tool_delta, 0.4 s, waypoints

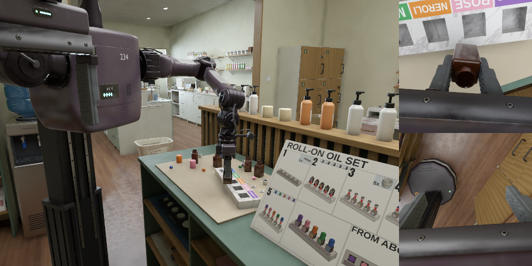R -166 51 267, 0 100 0, -43 0 -90, 110. L 104 375 931, 0 100 0, -2 0 -100, 34. Base. Camera 478, 0 23 97, 100 1 0

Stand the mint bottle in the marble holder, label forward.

R500500500 L505455499501500419489 B500500500
